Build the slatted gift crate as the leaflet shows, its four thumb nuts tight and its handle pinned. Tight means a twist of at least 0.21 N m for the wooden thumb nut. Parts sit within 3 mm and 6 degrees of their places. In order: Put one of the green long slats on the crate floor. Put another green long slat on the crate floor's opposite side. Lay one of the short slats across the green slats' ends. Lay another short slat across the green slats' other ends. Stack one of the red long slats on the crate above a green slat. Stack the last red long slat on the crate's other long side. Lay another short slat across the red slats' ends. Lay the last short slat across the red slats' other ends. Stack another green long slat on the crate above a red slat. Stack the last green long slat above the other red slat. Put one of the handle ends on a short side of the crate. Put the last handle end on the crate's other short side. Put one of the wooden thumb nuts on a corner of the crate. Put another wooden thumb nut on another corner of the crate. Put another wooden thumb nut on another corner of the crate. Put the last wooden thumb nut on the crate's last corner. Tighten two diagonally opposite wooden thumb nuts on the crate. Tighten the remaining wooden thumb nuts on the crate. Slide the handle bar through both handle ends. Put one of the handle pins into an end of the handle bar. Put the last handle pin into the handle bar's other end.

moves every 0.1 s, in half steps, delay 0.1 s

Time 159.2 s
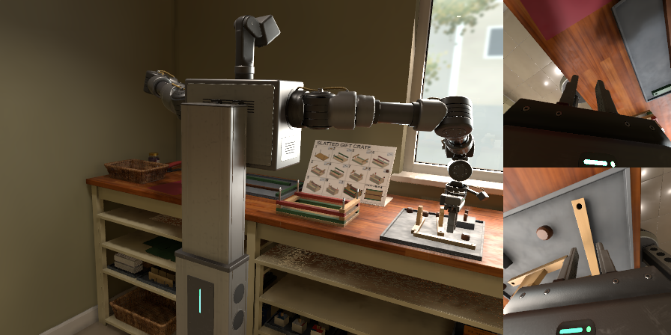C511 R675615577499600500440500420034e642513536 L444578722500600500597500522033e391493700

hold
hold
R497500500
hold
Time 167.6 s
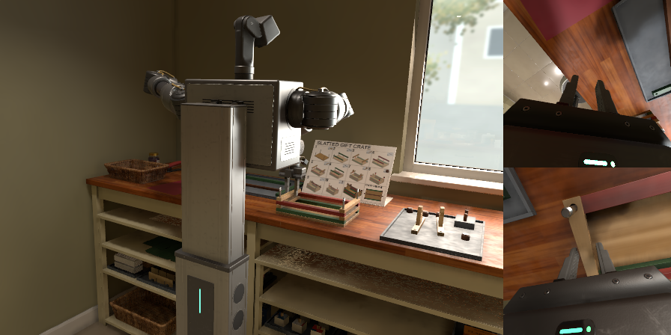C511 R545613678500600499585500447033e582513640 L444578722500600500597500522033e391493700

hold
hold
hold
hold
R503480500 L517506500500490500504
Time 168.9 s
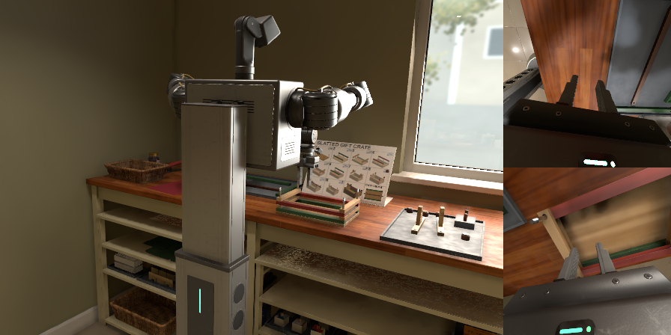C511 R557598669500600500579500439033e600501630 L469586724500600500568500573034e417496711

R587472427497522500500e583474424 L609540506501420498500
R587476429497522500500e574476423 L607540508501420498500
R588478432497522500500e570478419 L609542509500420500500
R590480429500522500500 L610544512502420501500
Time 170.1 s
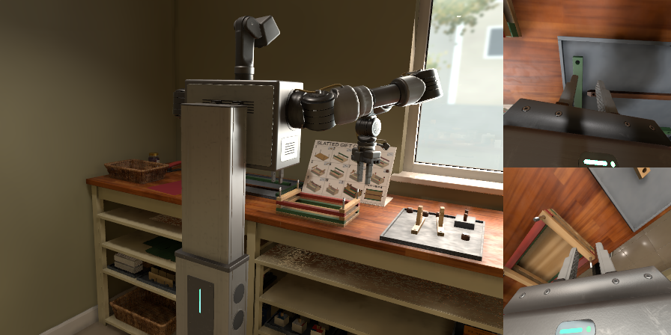C511 R611584625500600500544500410033e638492575 L534611729500600499422500563034e484521702

R584478430498520499500 L515524503
R582478433498520499500e508500410 L499516504500498500500
R577482437498520499500
R562488448500516500500
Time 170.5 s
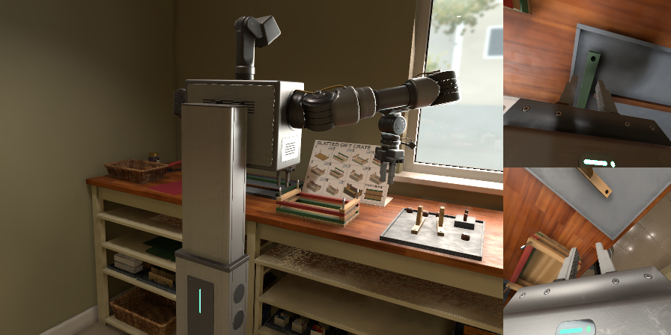C511 R628580611500600500531500405033e641493555 L539616729500600499415500553034e493526696

R543492464500510500500
R523494482
hold
R499500502498500499500
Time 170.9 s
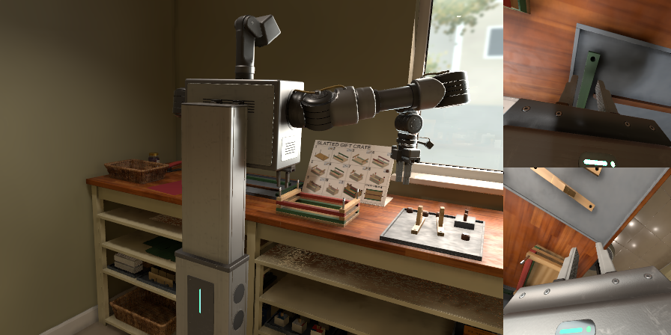C511 R638578603500600501524501403033e642494545 L539616729500600500415500553034e493526695

hold
hold
hold
L500510503
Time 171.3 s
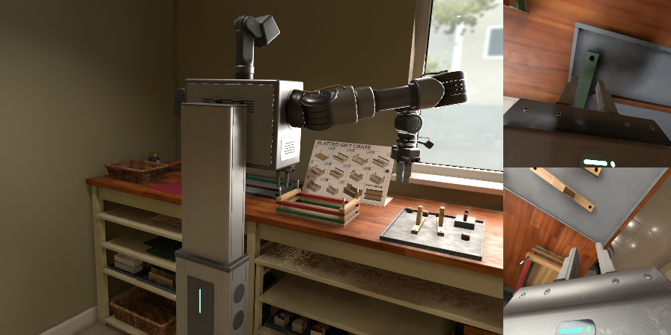C511 R638578603500600500524500403033e642494545 L539616730500600499415500553034e493526695

L500522507
R497498500 L500534507502500501500
L499534504e514522483
L500530500e508518489
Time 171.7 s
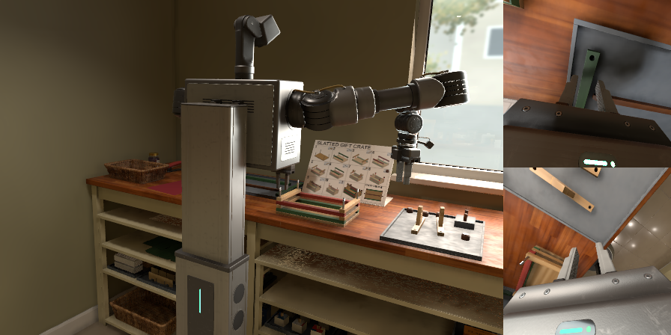C511 R638578603500600500524500403033e642494545 L539619730500600500415500553034e496529692

L500522500e507514490
L500514500e507512490
R500500500 Le501506496
hold
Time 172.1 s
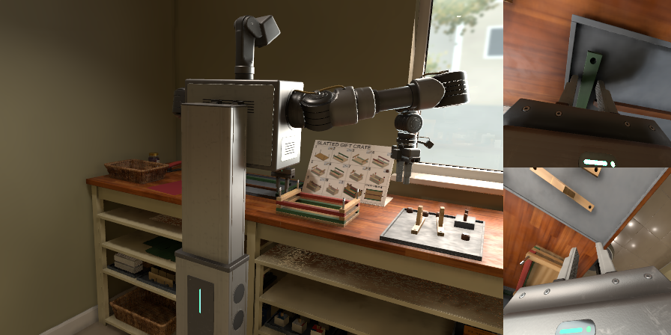C511 R638578603500600500524500403033e642494545 L539624730499600500415499553034e498532690

L500500500501500498466
hold
hold
hold
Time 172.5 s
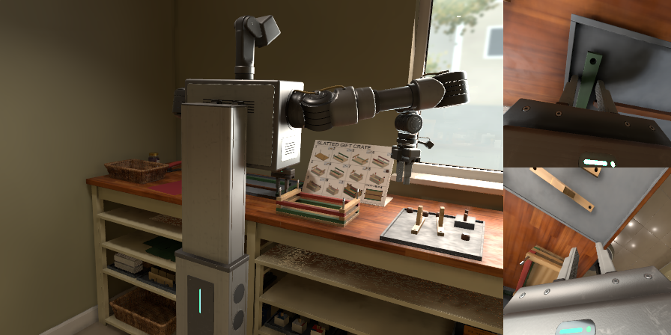C511 R638578603500600500524500403033e642494545 L539625730500600501415500553027e497532691

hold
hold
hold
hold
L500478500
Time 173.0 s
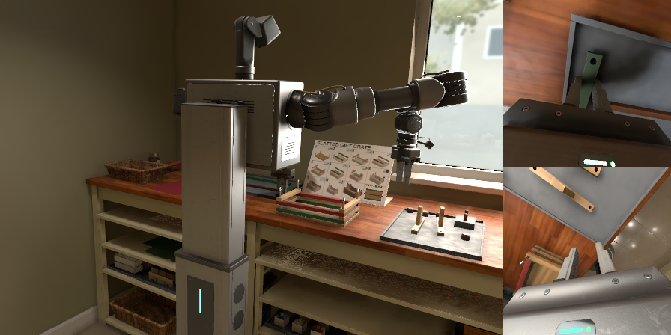C511 R638578603500600500524500403033e642494545 L539625730500600501415500553021e497532691

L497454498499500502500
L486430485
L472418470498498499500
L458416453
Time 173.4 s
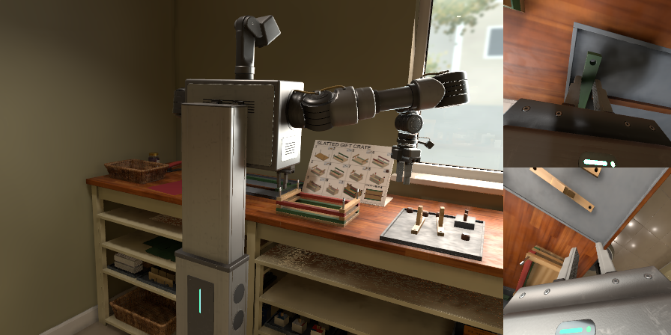C511 R638578603500600500524500403033e642494545 L538616729499600500415499552022e492527696

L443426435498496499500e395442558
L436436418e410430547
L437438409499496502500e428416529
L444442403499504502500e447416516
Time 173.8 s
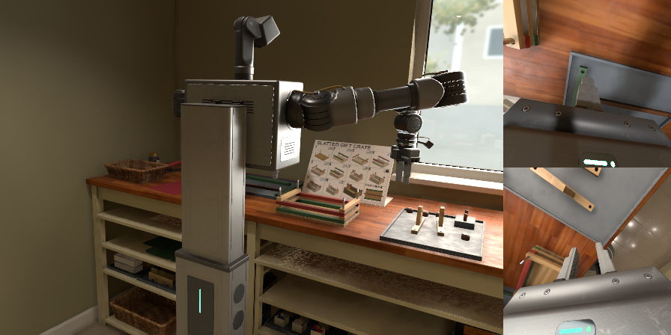C511 R638578603500600500524500403033e642494545 L527601716501600501414500551000e472515708

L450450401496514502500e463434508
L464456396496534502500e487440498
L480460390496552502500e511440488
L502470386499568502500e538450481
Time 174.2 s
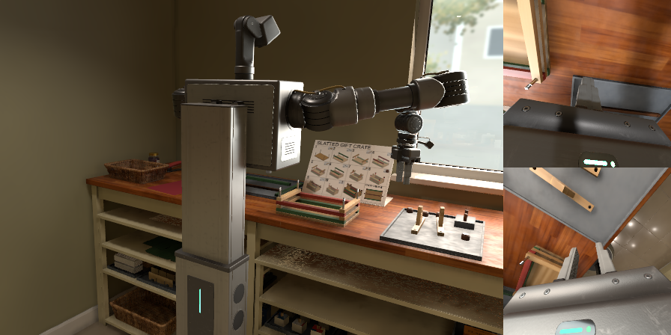C511 R638578603500600500524500403033e642494545 L520592700500600501419500558000e464501710

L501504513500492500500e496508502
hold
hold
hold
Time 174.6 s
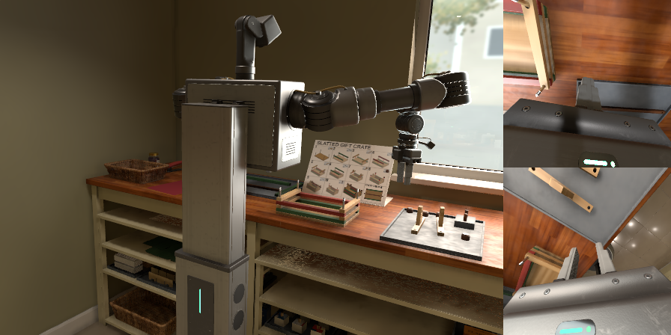C511 R638578603500600500524500403033e642494545 L520591695501600501423500564000e465498709

hold
L511508513500498500535
L524518532
L539534562498494499500
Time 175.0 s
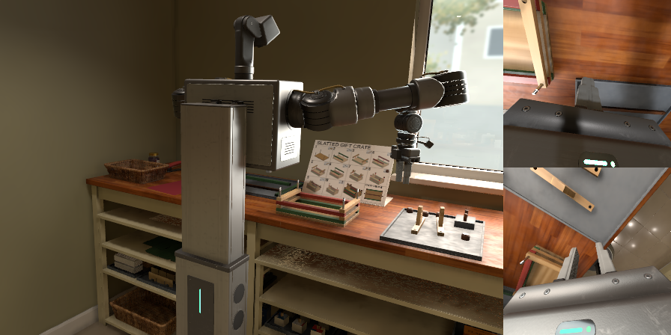C511 R638578603500600500524500403033e642494545 L520592697501600501423500563006e465499709

L547546585497492498500
L551550598496490495500
L548550598496490495500e548540485
L549548594499490494500e558542477
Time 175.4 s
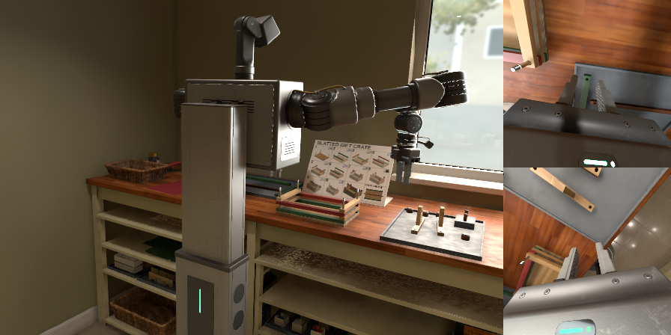C511 R638578603500600500524500403033e642494545 L529600714502600498419503559035e471506708

L549552594498490496500e577550461
L546552584500492497500
L538550574500492497500
L525540545
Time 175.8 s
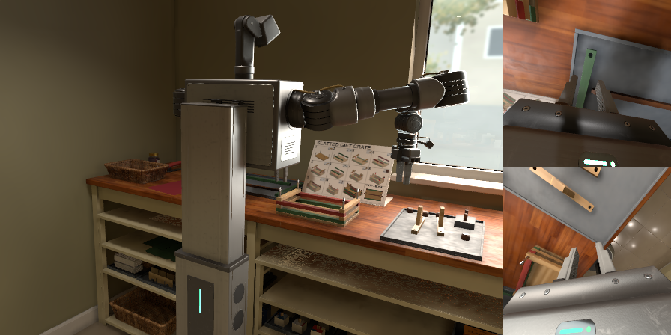C511 R638578603500600500524500403033e642494545 L537609729504600496416506554035e485515702

L512532518502498497500
L503518502
hold
L499500502
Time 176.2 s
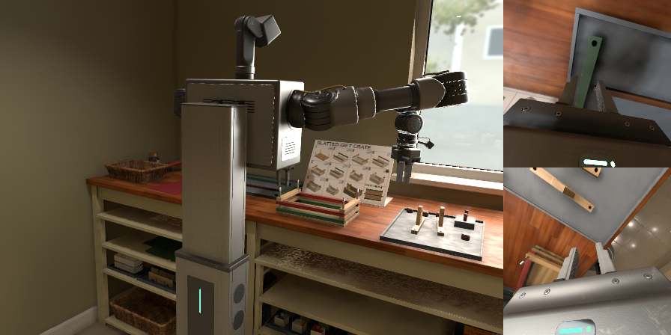C511 R638578603500600500524500403033e642494545 L540615734506600497415507553035e493524695

hold
hold
hold
L500512497
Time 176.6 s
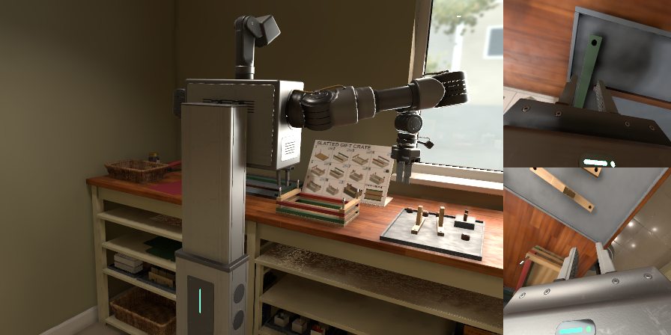C511 R638578603500600500524500403033e642494545 L540615734506600497415507553035e493524696

L501524496
L502536494
L502536497
L502532497
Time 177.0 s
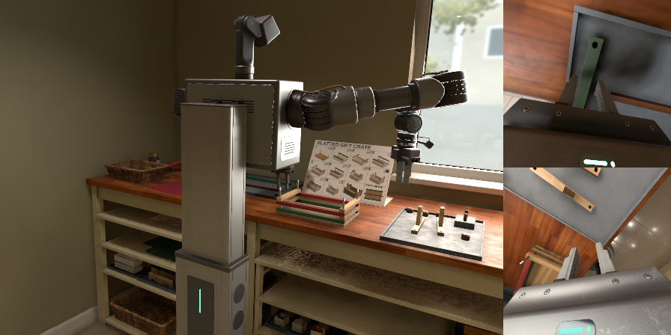C511 R638578603500600500524500403033e642494545 L540620734506600497415507553035e494527694

L500524497
L500512500500500500500
hold
hold
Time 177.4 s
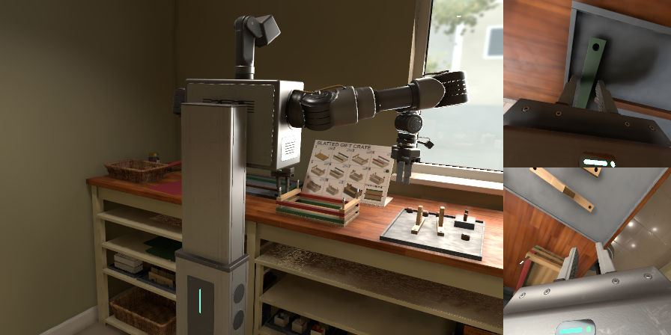C511 R638578603500600500524500403033e642494545 L541624733506600497415507553035e496531692

L500500500500500500465
hold
hold
hold
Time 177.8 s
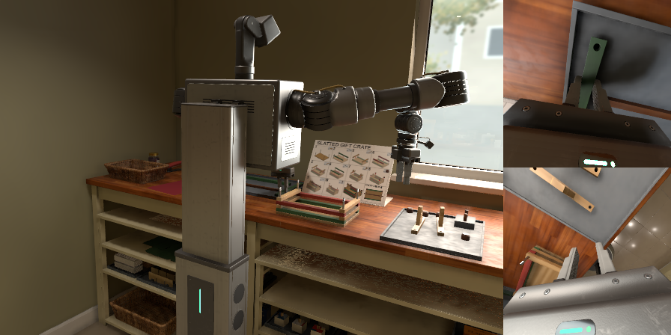C511 R638578603500600500524500403033e642494545 L541624733506600496415507553022e497532691

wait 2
L500492500
L500484500
L500472500
L501470498
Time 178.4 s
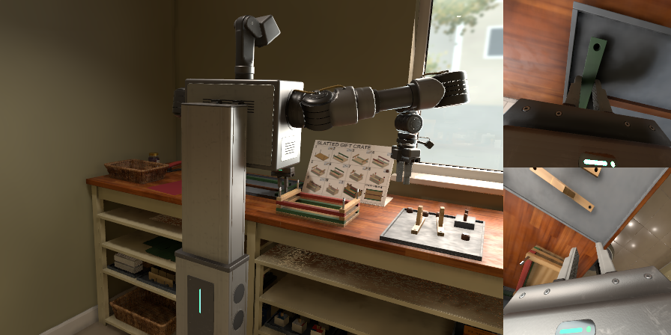C511 R638578603500600500524500403033e642494545 L541624733506600497415507553021e496531692

L500476500
L500488500
hold
hold
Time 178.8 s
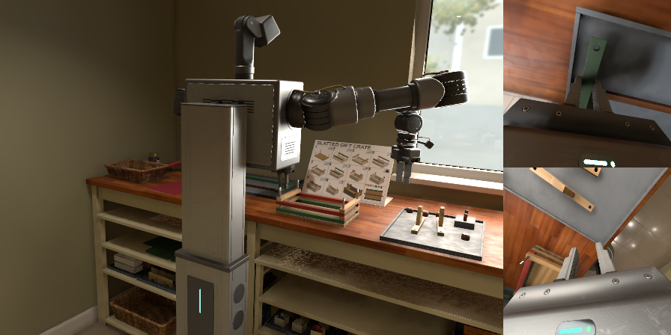C511 R638578603500600500524500403033e642494545 L541619733506600497415507553021e495527694

hold
L495484497
L488466489
L470450469499498502500
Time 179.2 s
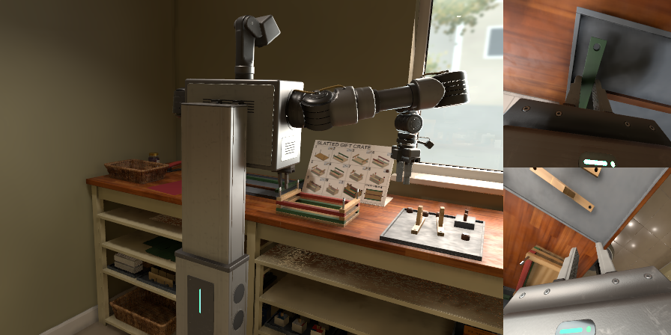C511 R638578603500600500524500403033e642494545 L541618733505600496415507553021e494526694

L452444446500496503500
L441440428
L433444418502496504500e402452548
L433450408e418458532
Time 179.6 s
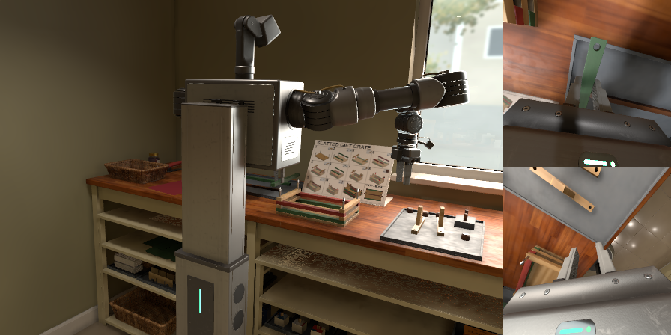C511 R638578603500600500524500403033e642494545 L533608724505600498414505551021e477516706

L440454405501502506500
L455454402499512504500e464462509
L469460395501526506500e493452500
L487462387500542503500e521438488
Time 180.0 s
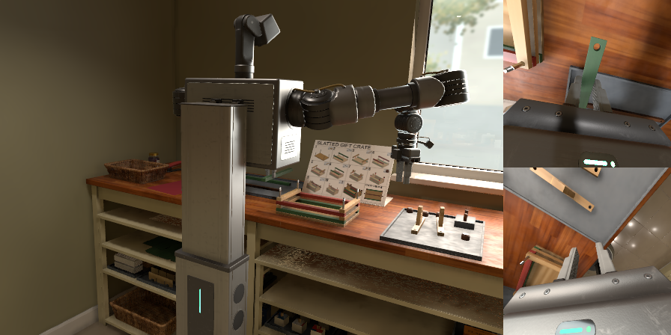C511 R638578603500600500524500403033e642494545 L522599707502600499415502553021e464508711

L500466380500558503500
L515472378499570504500
L532478386499578504500
L546488398500582503500
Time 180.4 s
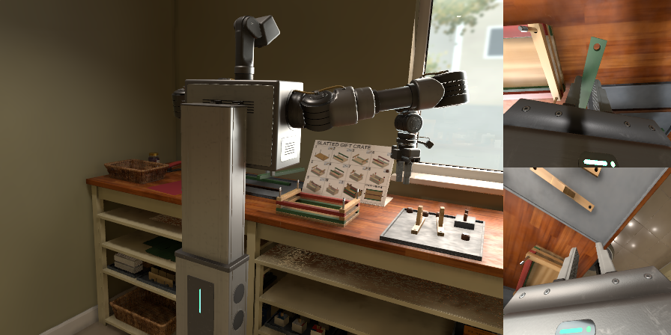C511 R638578603500600500524500403033e642494545 L521592688501600500434501575021e470499708

L553496405500584500500e586484455
L552500409500584500500
L552498409500584500500
L554496411500584500500
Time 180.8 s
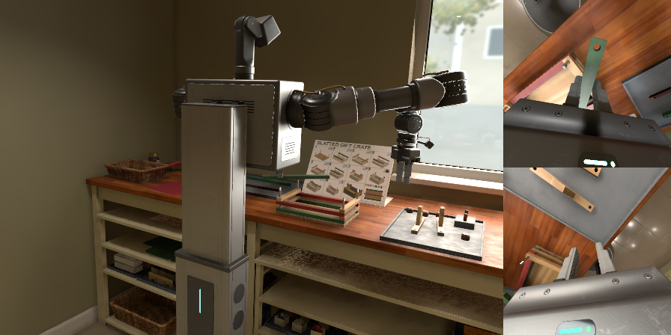C511 R638578603500600500524500403033e642494545 L531590666500600500490500599021e487496699

L555492416500582500500
L548504433498568499500
L534520453498550499500
L517530476498528499500e526512477
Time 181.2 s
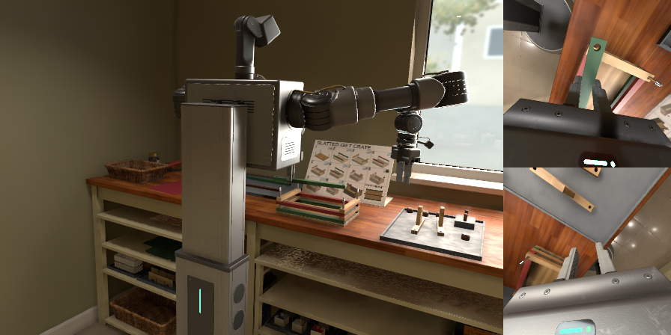C511 R638578603500600500524500403033e642494545 L541590650500600500542500591021e501495688

L506528492e514510488
L499518502e504510498
L498512503
hold
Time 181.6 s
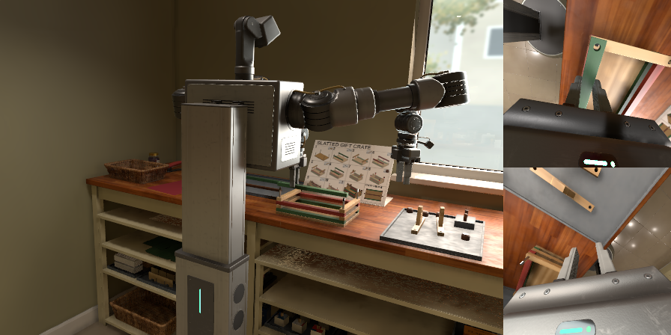C511 R638578603500600500524500403033e642494545 L543595647500600500553500585021e505497685

L499504502
hold
hold
hold
L499510502
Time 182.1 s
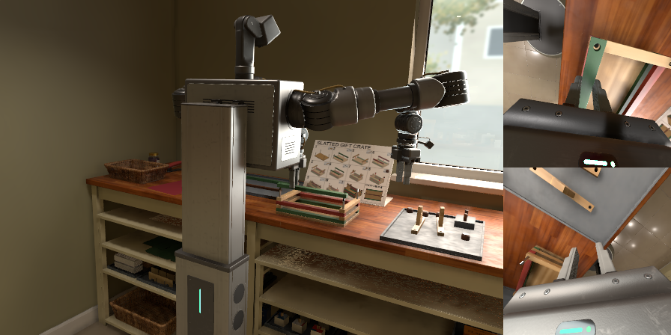C511 R638578603500600500524500403033e642494545 L543596647500600500553500585021e505498685

L498518503
L498518503
hold
hold
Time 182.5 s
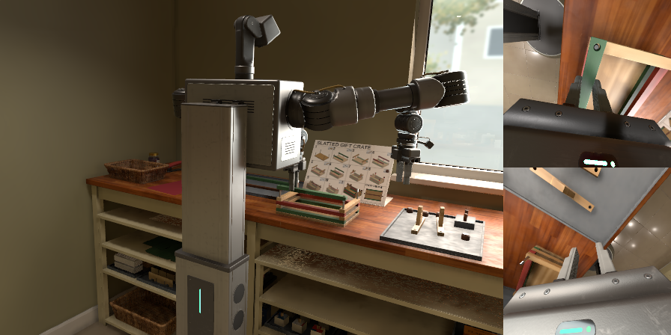C511 R638578603500600500524500403033e642494545 L543598648500600500553500585021e505500686

hold
L500530500
L501558498
L501560498
L500536500
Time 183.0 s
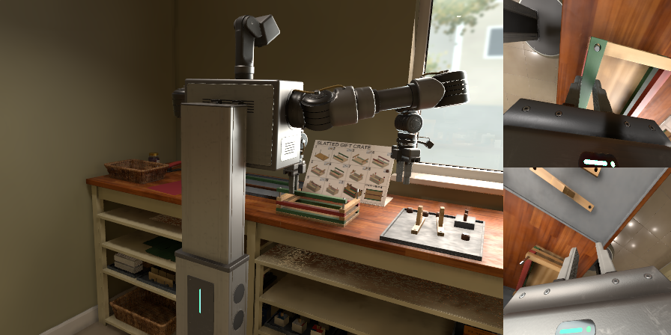C511 R638578603500600500524500403033e642494545 L543602648500600500553500585022e506505685

L500514500
hold
hold
hold
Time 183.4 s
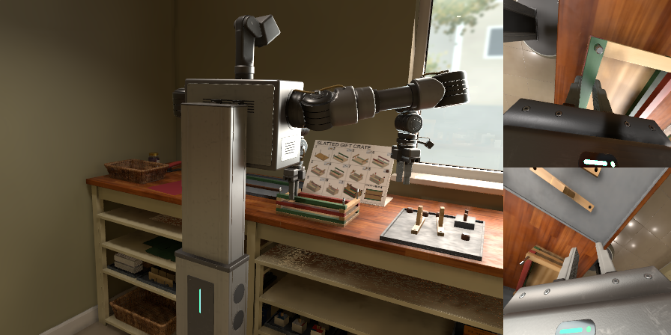C511 R638578603500600500524500403033e642494545 L543608648500600500553500585021e506508685

hold
L498500499502500501514
L498496499502500501512
hold
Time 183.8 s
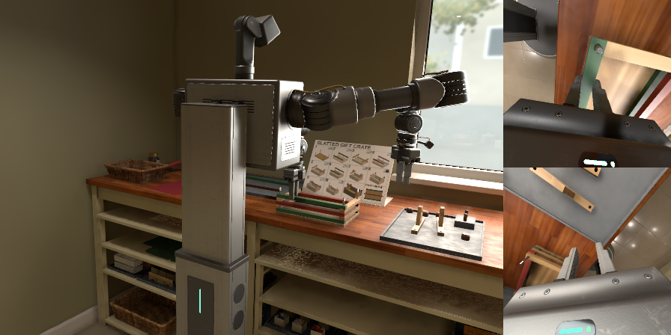C511 R638578603500600500524500403033e642494545 L543608648500600500553500585021e506508685

hold
hold
hold
hold
L499484502
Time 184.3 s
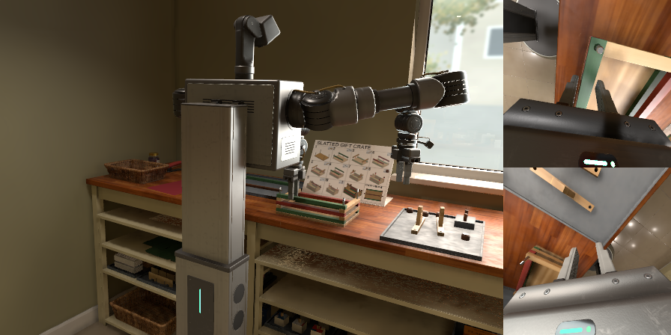C511 R638578603500600500524500403033e642494545 L543607647500600501553500585033e507507685

L500468503
L500460503
L498466499
L498480499
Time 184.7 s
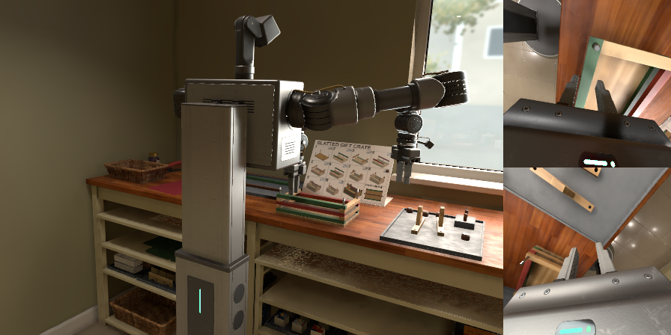C511 R638578603500600500524500403033e642494545 L543602648500600501553500585033e506504685

L500492500
hold
hold
B500500497
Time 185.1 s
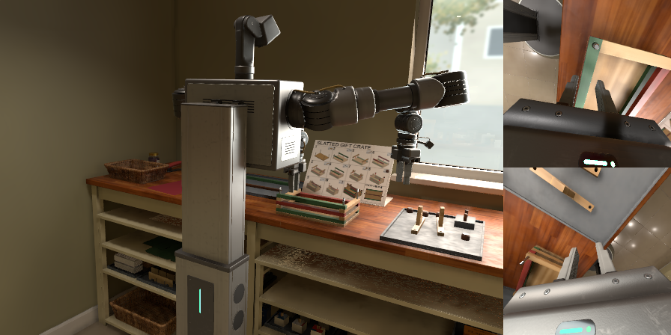C511 R638578603500600500524500403033e642494545 L543600648500600501553500585033e506502685

B500500488
B500500475
R501500496 B500500462
B500500451
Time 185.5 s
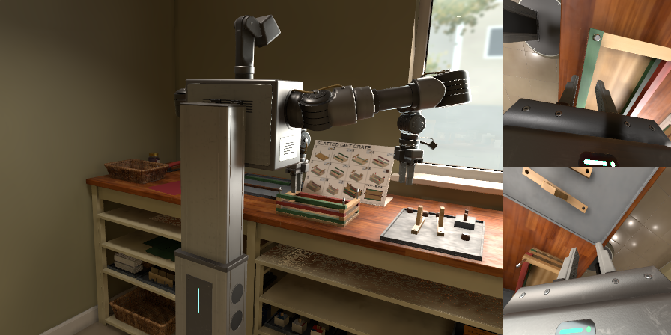C511 R639578596500600500519500402033e641494540 L547600645500600500557500582033e509502684

R501500494 L502498497500502500500 B500500440
L502498497 B500500432
B500500426
R498498499 B500500422
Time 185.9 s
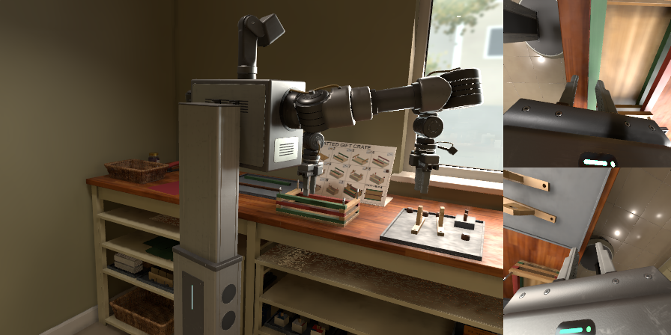C511 R641578568500600500501500400033e634494514 L559600632500600500571500570033e528502679

B500500420
B500500421
B500500423
L498500500 B500500430
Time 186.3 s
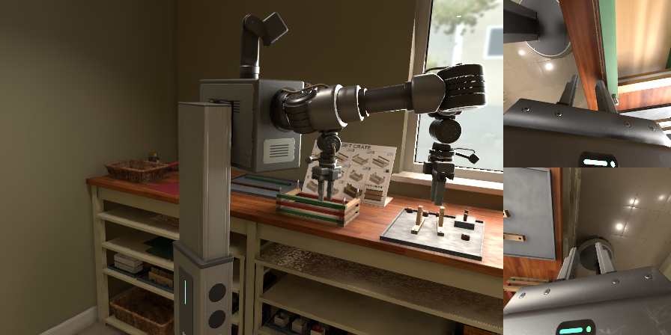C511 R637578532500600500479500402033e617494482 L572600613500600500585500552033e551502666

B500500437
B500500446
B500500458
R500500504 L500500504 B500500470
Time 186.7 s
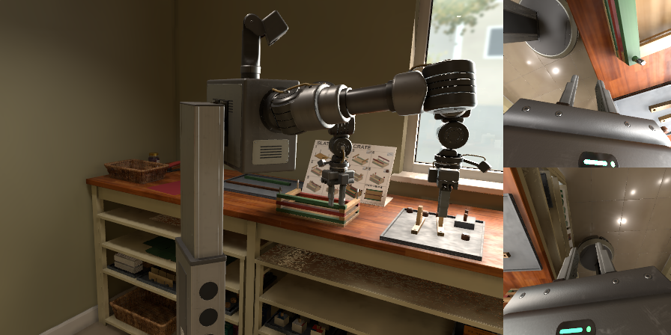C511 R628578508500600500463500407033e598494458 L577600599500600501593500538033e568502652

B500500482
hold
R502498506 L498500504
hold
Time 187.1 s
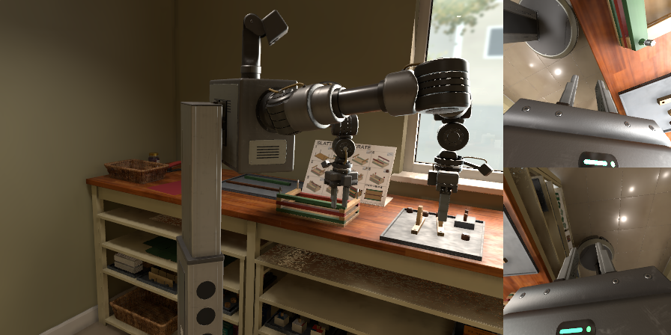C511 R624578499500600500458500409033e591494452 L579600593500600501595500532033e573502646

hold
L500500500500498500500
hold
hold
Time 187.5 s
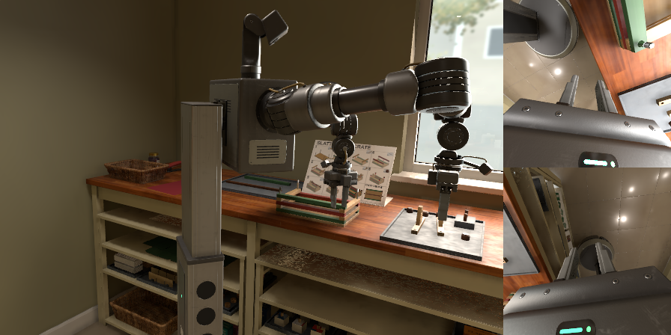C511 R625578500500600500458500409033e592494452 L579600594500600500595500533033e572502647

hold
hold
E514498
E540496
E575494
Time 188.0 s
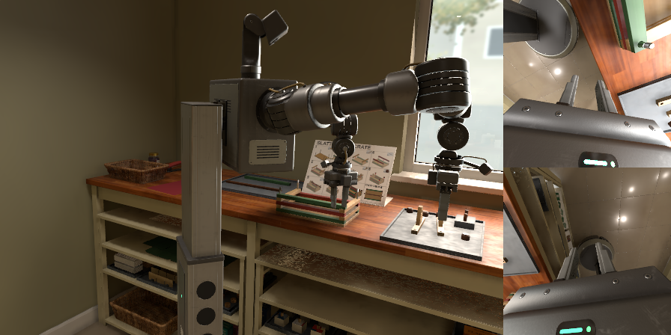C511 R625578500500600500458500409033e592494452 L579600594500600500594500533033e572502647

E607491
E632489
E644488
E643488
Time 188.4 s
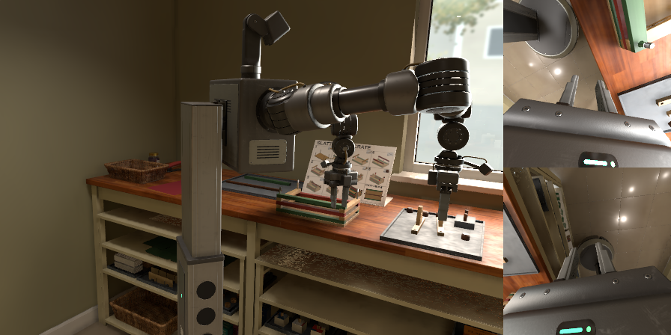C511 R625578500500600500458500409033e592494452 L579600594500600500594500533033e572502647

E628490
E601492
E565495
hold
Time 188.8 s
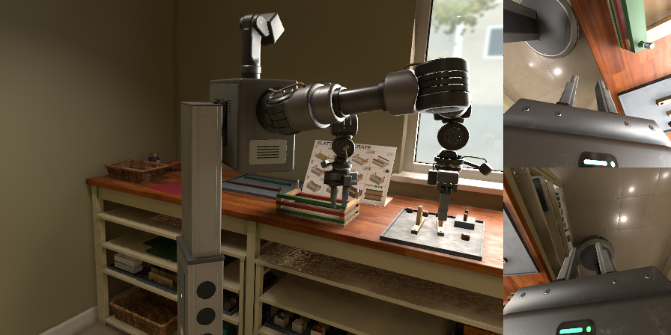C511 R625578500500600500458500409033e592494452 L579600594500600500594500533033e572502647

hold
hold
hold
hold
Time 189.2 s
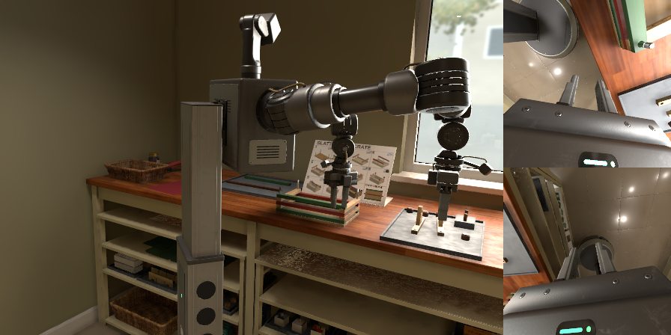C511 R625578500500600500458500409033e592494452 L579600594500600500594500533033e572502647

hold
L495498522500508500503
L489498547500516500500
L484496583499528503500
L478494608499538503500
L474492623499544503500e468476610
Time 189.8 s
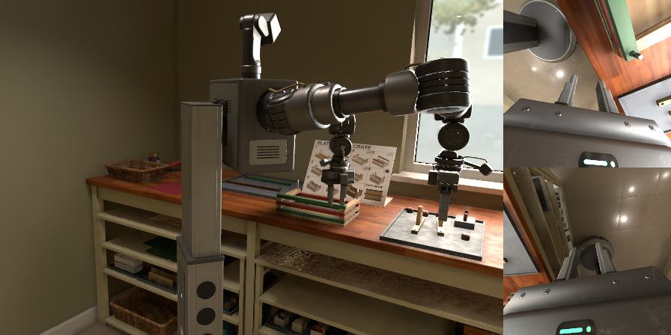C511 R625578500500600500458500409033e592494452 L577600602500600500597500524036e571501655

L470490625499546503500e459474611
L468488622499544503500e452474608
L470488621501544502500
L474488620501544502500
